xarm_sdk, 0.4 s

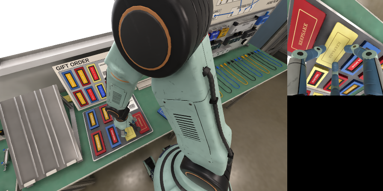R 276 161 869, 0 -1 -100, 3 100 -1, 50, tips 0 -33 147, 29 17 146, -29 17 146. Base. Head -28 56. Camera 35 177 1516, 49 -26 -83, -47 -88 0
arm.set_servo_cartesian([276.5, 161.0, 868.8, -179.7, 0.0, 178.4])
arm.set_gripper_position(299)
arm.move_thumb(0.0, -32.8, 146.8)
arm.move_index(28.6, 16.6, 146.5)
arm.move_middle(-28.7, 16.6, 146.5)
base.move(0.0, 0.0, 0.0)
head.move(-28.1, 56.0)

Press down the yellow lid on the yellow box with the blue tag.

arm.set_servo_cartesian([275.8, 158.8, 868.8, -179.6, 0.0, 178.4])
arm.set_gripper_position(227)
arm.move_thumb(0.0, -25.3, 146.8)
arm.move_index(23.1, 12.9, 146.5)
arm.move_middle(-23.3, 13.9, 146.5)
